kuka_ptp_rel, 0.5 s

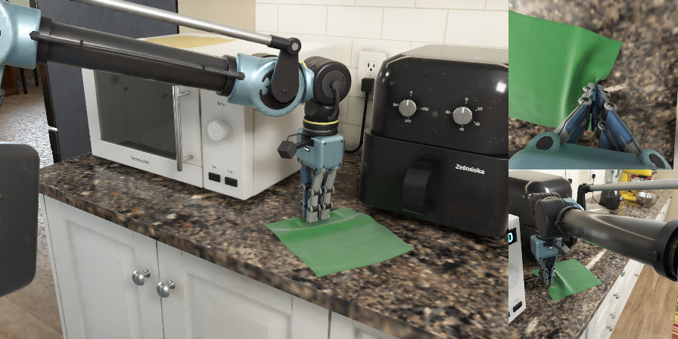R joints 125 20 104 0 91 -6, -139 -570 19, 0 0 -100, 88 -48 0, 2. Camera -535 197 434, 54 -76 -36, -82 -58 0

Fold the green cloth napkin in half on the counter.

PTP_REL {A1 6.25, A2 1.34, A3 -1.47, A4 15.03, A5 3.53, A6 -5.78}
GRIP(1.1)
